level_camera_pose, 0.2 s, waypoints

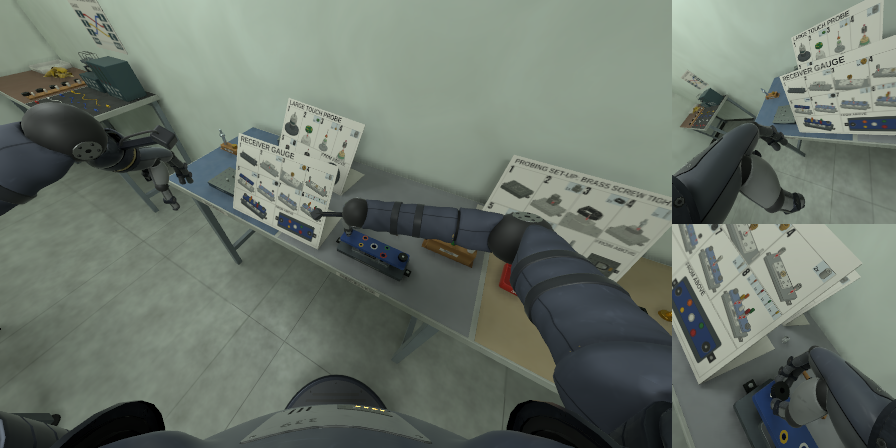R 42 585 472, 1 100 2, 3 -2 100, 20, tips 15 28 124, 24 63 126, 6 64 125, -10 43 56, -22 42 51. L -360 346 391, 0 100 0, 17 0 -99, 73, tips 15 -3 125, 24 -91 126, 6 -91 126, -10 -40 66, -21 -39 59. Base. Head 0 50. Camera 679, 0 77 64, 100 0 0
R510646368501600502503498600020t500500500i500500500m500500500r500500500l500500500 L410586348500600500517500401073t500500500i500500500m500500500r500500500l500500500 B500500500 E500500

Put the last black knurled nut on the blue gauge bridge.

R510647368502600502516498599006t502515496i498491497m500494498 Li500499500m500499500
